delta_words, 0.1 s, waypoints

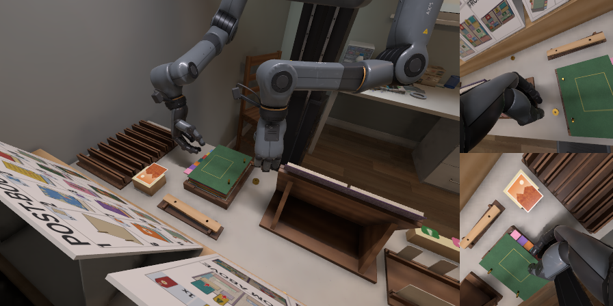R -72 410 525, 79 49 -38, -48 87 13, 20, tips 16 29 124, 25 64 125, 6 67 125, -13 40 67. L 113 372 436, 9 90 43, 0 -44 90, 10, tips 17 -33 124, 25 -60 124, 6 -61 125, -14 -61 121. Base. Camera 513, 5 64 77, 100 -8 0

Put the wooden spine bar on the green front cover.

R left 10 up 25 near 4 tipnear 2 ccw 8 tipleft 7 close 1t500500500i500500500m500497499r500500500 L right 0 tipaway 0 open 1t500500500i500500500m500501499r500500500 B500500500
